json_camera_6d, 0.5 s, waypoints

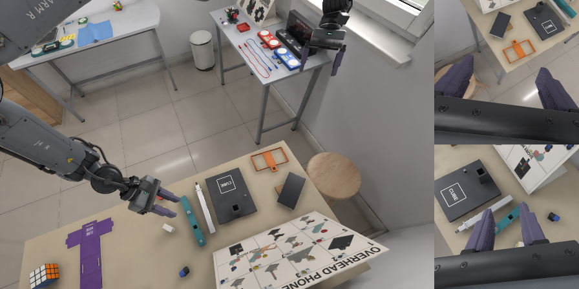R -136 193 603, 72 51 47, -11 76 -65, 38. L 350 -259 678, -17 95 26, -94 -23 25, 94. Base. Camera 818, -10 -51 -86
{"right": {"position": [-0.136, 0.193, 0.603], "rotation": [0.684, -0.411, -0.602, -0.114, 0.755, -0.645], "gripper": 0.038}, "left": {"position": [0.350, -0.259, 0.678], "rotation": [-0.298, 0.202, -0.933, -0.940, -0.233, 0.250], "gripper": 0.094}, "base": [0.000, 0.000, 0.000]}

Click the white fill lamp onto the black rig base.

{"right": {"position": [-0.206, 0.273, 0.695], "rotation": [0.633, -0.092, -0.769, -0.414, 0.798, -0.437], "gripper": 0.038}, "left": {"position": [0.350, -0.259, 0.677], "rotation": [-0.298, 0.201, -0.933, -0.940, -0.233, 0.250], "gripper": 0.094}, "base": [0.000, 0.000, 0.000]}
